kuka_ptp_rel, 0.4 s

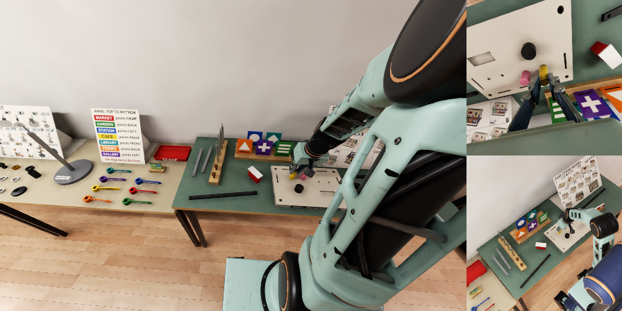R joints 8 10 -10 130 16 24 -31, 444 -105 89, 29 -1 -96, 0 100 -1, 20. Torso joints 280. Base. Camera 1 140 618, 70 4 -72, 6 -100 0

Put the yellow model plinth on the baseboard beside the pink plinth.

PTP_REL {A1 0.40, A2 0.89, A3 0.49, A4 0.46, A5 0.98, A6 -1.31, A7 -0.94}
GRIP(9.7)
